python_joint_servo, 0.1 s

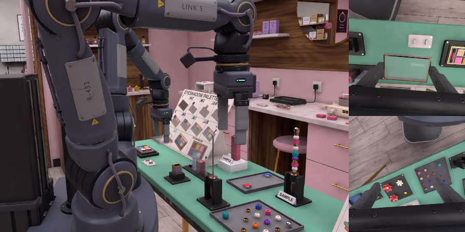R joints -36 -5 -15 105 -20 87 24, 323 -206 293, 0 0 -100, 0 100 0, 110. L joints -75 7 -128 121 -9 48 -29, 230 446 118, 0 -1 -100, -31 95 -1, 93. Torso joints 530. Base. Camera 134 -828 451, 12 97 -19, 99 -12 -2
right.servo_j([-0.628, -0.084, -0.254, 1.840, -0.346, 1.520, 0.418])
right.gripper.move(0.110)
left.servo_j([-1.315, 0.122, -2.229, 2.108, -0.153, 0.842, -0.506])
left.gripper.move(0.093)
torso.move(0.530)
base.move(0.000, 0.000, 0.000)

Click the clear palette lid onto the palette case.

right.servo_j([-0.629, -0.083, -0.253, 1.838, -0.346, 1.523, 0.419])
left.servo_j([-1.195, 0.061, -2.215, 2.031, -0.170, 0.854, -0.601])
left.gripper.move(0.087)
